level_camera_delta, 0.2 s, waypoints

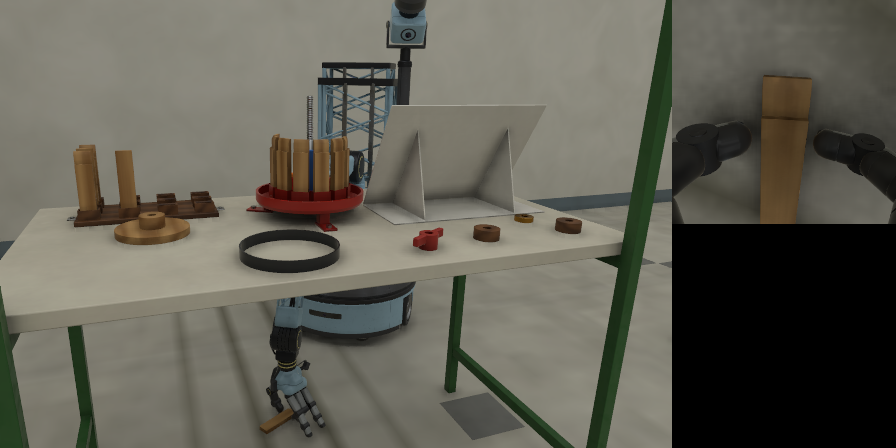R -140 1055 1426, 0 100 1, 75 0 -66, 45, tips 0 -37 161, 30 122 160, 0 32 160, -30 123 157. Base. Camera 1063, 0 28 96, 100 -2 0

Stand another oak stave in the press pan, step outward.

R501509499500499500493t500502500i500498501m500492498r500495504
